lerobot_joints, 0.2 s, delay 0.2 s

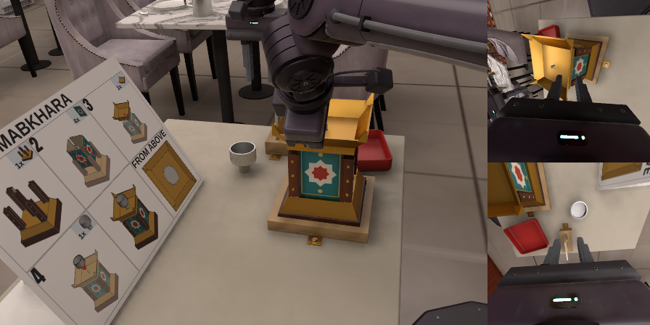R joints 125 4 -125 69 -74 43 -122, 568 -51 962, 1 0 -100, 100 4 1, 33. L joints -33 112 41 123 -48 40 158, 416 160 964, 2 -62 -79, -3 78 -62, 26. Torso joints 606. Camera 297 763 1296, 31 -79 -53, -94 -32 -8
{"right_j1.pos": 125.1, "right_j2.pos": 4.2, "right_j3.pos": -124.5, "right_j4.pos": 69.2, "right_j5.pos": -74.1, "right_j6.pos": 43.0, "right_j7.pos": -121.8, "right_grip.pos": 30, "left_j1.pos": -32.8, "left_j2.pos": 112.1, "left_j3.pos": 41.4, "left_j4.pos": 123.0, "left_j5.pos": -47.8, "left_j6.pos": 39.6, "left_j7.pos": 158.0, "left_grip.pos": 24, "t1.pos": 605.6}

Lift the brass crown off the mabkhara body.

{"right_j1.pos": 125.1, "right_j2.pos": 4.2, "right_j3.pos": -124.5, "right_j4.pos": 69.2, "right_j5.pos": -74.1, "right_j6.pos": 43.0, "right_j7.pos": -121.8, "right_grip.pos": 30, "left_j1.pos": -32.8, "left_j2.pos": 112.1, "left_j3.pos": 41.6, "left_j4.pos": 123.1, "left_j5.pos": -47.6, "left_j6.pos": 39.5, "left_j7.pos": 158.4, "left_grip.pos": 24, "t1.pos": 605.7}
